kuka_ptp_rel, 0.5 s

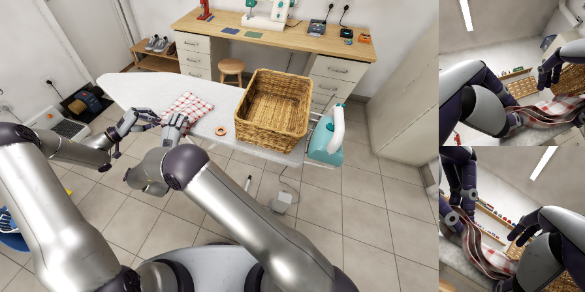R joints -55 78 80 60 -97 -40, 549 161 906, 89 -22 -41, 40 -9 91, 70, tips 16 8 137, 26 94 138, 6 95 138, -16 95 134. L joints 31 46 110 -87 -82 22, 576 253 915, 46 -77 -44, -38 28 -88, 0, tips 17 -39 137, 23 -56 138, 5 -56 139, -12 -53 134. Camera 44 0 1436, 61 0 -79, -1 -100 0

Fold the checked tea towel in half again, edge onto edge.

R: PTP_REL {A1 -0.13, A2 -2.42, A3 1.81, A4 0.06, A5 0.26, A6 -0.56}
R: GRIP(70.0)
L: GRIP(0.0)
